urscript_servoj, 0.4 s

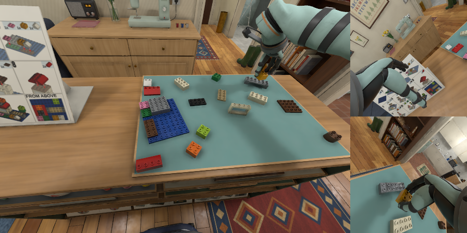R joints 122 74 -99 77 -145 119 -116, 644 -425 89, 1 0 -100, 18 -98 0, 27, tips 13 18 105, 18 58 106, 4 58 105. L joints 131 84 -55 96 145 -135 94, 504 276 332, 0 0 -100, -100 0 0, 81, tips 13 10 103, 18 -89 104, 3 -90 105. Torso joints 106. Base. Head -9 32. Camera 251 -14 346, 63 -13 -77, -14 -99 5
servoj([2.1222, 1.2903, -1.7217, 1.3379, -2.5327, 2.0725, -2.0308]) # right
rq_move(168) # right
set_thumb([0.013, 0.018, 0.105]) # right
set_index([0.018, 0.058, 0.106]) # right
set_middle([0.004, 0.058, 0.105]) # right
servoj([2.2893, 1.4689, -0.9578, 1.6697, 2.5322, -2.3619, 1.6380]) # left
rq_move(0) # left
set_thumb([0.013, 0.010, 0.103]) # left
set_index([0.018, -0.089, 0.104]) # left
set_middle([0.003, -0.090, 0.105]) # left
set_torso([0.106])
set_base([0.000, 0.000, 0.0000])
set_head([-0.1490, 0.5511])

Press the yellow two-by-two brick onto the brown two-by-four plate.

servoj([2.1997, 1.2353, -1.7387, 1.5393, -2.5327, 2.2316, -1.9002]) # right
rq_move(215) # right
set_thumb([0.014, 0.027, 0.103]) # right
set_index([0.018, 0.052, 0.104]) # right
set_middle([0.004, 0.056, 0.105]) # right
servoj([2.2890, 1.4691, -0.9571, 1.6698, 2.5313, -2.3611, 1.6375]) # left
set_base([0.000, 0.000, 0.0004])
